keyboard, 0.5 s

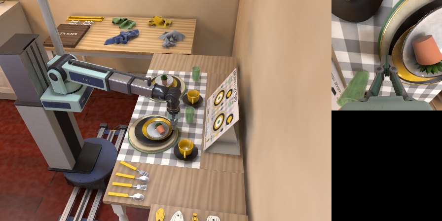R -1 1130 1075, 0 100 0, -100 0 1, 0. Camera 1181, -3 68 73, 100 4 0

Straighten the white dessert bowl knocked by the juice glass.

> a19 f1
